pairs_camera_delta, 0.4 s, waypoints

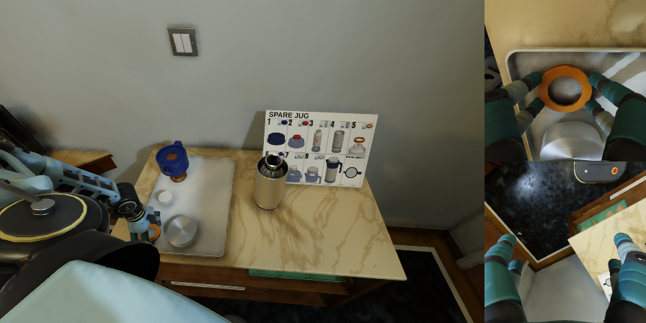R 427 204 244, 0 67 74, -83 -42 37, 112, tips 19 -66 131, 19 66 131, -19 66 131, -19 -66 131. L -324 248 743, 0 67 74, 8 -74 67, 52, tips 19 34 131, 19 -34 131, -19 -34 131, -19 33 131. Base. Head 34 48. Camera 737, 0 -67 -74

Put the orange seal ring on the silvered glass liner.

R: position x=+0 y=+0 z=+0 rotation rx=+0.1 ry=+0.0 rz=+0.0 | L: position x=-1 y=-12 z=-13 grip=-15 thumb thumb_x=+0 thumb_y=-8 thumb_z=-1 index index_x=+0 index_y=+14 index_z=-2 middle middle_x=+0 middle_y=+13 middle_z=-2 ring ring_x=+0 ring_y=-13 ring_z=-2 | base forward=+0 left=+0 turn_left=+0.0
